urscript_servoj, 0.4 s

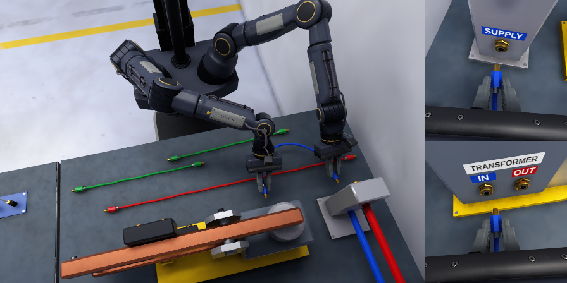R joints -28 76 36 51 -94 68 80, 644 177 76, 68 -7 -73, -9 -100 1, 16. L joints 40 36 27 83 -49 21 13, 644 429 73, 67 6 -74, 9 -100 0, 16. Torso joints 466. Base. Camera 859 -45 1005, -41 9 -91, 22 97 -1
servoj([-0.4892, 1.3323, 0.6343, 0.8955, -1.6364, 1.1867, 1.4037]) # right
rq_move(217) # right
servoj([0.6955, 0.6300, 0.4751, 1.4528, -0.8604, 0.3630, 0.2248]) # left
rq_move(217) # left
set_torso([0.466])
set_base([0.000, 0.000, 0.0000])

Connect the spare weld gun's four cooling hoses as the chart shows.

servoj([-0.4725, 1.3454, 0.6449, 0.8691, -1.6368, 1.1131, 1.3175]) # right
rq_move(255) # right
servoj([0.7887, 0.7002, 0.6193, 1.3775, -0.8015, 0.4180, 0.0145]) # left
rq_move(255) # left
set_base([0.000, 0.000, 0.0005])
